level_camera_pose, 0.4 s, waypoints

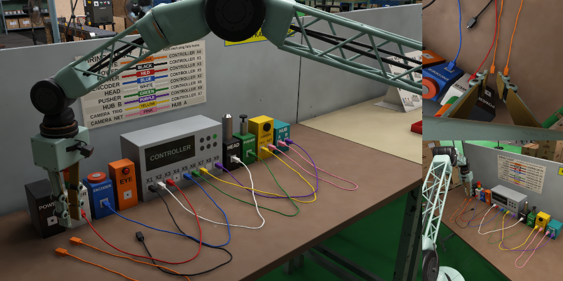R -389 598 976, -4 100 2, -42 0 -91, 27. Base. Camera 1540, -1 37 93, 100 2 0
R403650494496600502458500409027 B500500500

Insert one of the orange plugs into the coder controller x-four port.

R407665492
